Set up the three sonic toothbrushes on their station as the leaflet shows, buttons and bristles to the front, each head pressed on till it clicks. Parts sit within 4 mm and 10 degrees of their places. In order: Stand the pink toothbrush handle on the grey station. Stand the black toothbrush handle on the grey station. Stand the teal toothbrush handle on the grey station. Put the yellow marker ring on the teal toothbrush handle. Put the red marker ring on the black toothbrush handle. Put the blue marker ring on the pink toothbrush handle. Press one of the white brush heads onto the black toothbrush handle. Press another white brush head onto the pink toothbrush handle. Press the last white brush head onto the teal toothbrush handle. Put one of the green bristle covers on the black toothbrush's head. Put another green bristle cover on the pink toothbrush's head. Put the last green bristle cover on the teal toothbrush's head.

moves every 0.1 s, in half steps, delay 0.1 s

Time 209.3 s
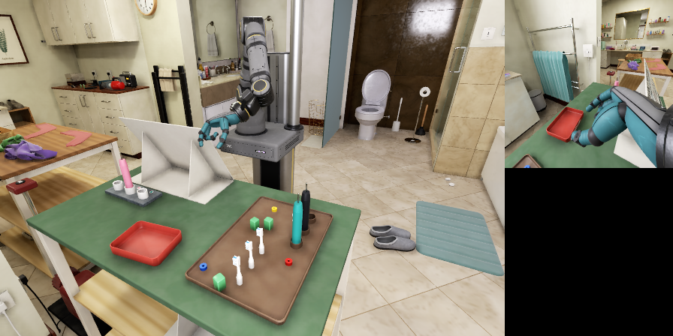C525 R470563421477568431405498530027t513512604i513566605m505536563e499490512

R613530477508450498500
R614536478508450498500e522502496
R612540478508450498500
R613544479507450499500
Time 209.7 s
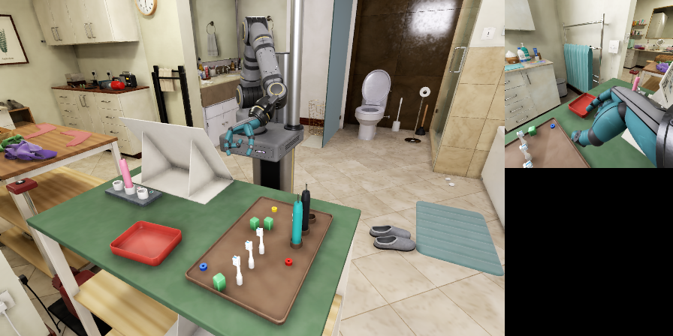C525 R490568417498572430400499502027t513512604i513566605m505536563e501490512

R613550479507452499500
R618556479507456499500
R619562478506462501500
R616566479504470500500
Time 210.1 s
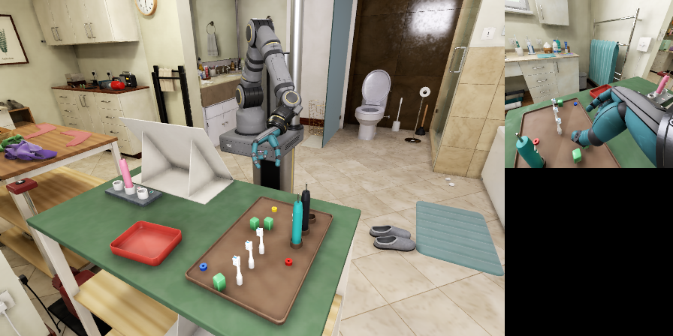C525 R510577413516574435403499476027t513512604i513566605m505536563e506492509

R602562480503480499500
R580554482501488498500
R555538486
R533524490
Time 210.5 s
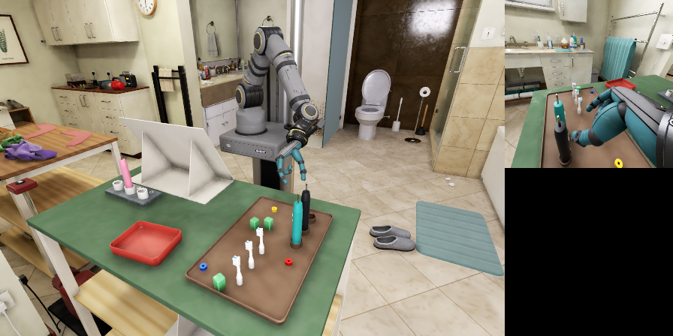C525 R526587410523576439406500465027t513512604i513566605m505536563e512499501

R514512494
hold
hold
hold
